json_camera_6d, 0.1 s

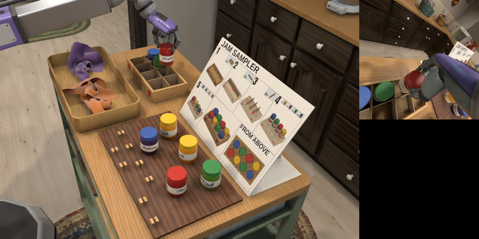R -47 -273 1295, -2 78 63, 96 18 -20, 45, tips 16 15 122, 24 75 123, 6 75 123, -8 29 64, -17 31 56. Base. Camera 769, 2 -78 -63
{"arm": {"position": [-0.047, -0.273, 1.295], "rotation": [0.267, -0.603, 0.752, 0.963, 0.183, -0.195], "gripper": 0.045, "thumb": [0.016, 0.015, 0.122], "index": [0.024, 0.075, 0.123], "middle": [0.006, 0.075, 0.123], "ring": [-0.008, 0.029, 0.064], "little": [-0.017, 0.031, 0.056]}, "base": [0.000, 0.000, 0.000]}

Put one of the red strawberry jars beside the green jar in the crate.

{"arm": {"position": [-0.047, -0.253, 1.309], "rotation": [0.267, -0.603, 0.752, 0.963, 0.183, -0.195], "gripper": 0.030, "thumb": [0.017, 0.036, 0.117], "index": [0.023, 0.063, 0.121], "middle": [0.006, 0.063, 0.120], "ring": [-0.008, 0.029, 0.063], "little": [-0.017, 0.031, 0.058]}, "base": [0.000, 0.000, 0.000]}
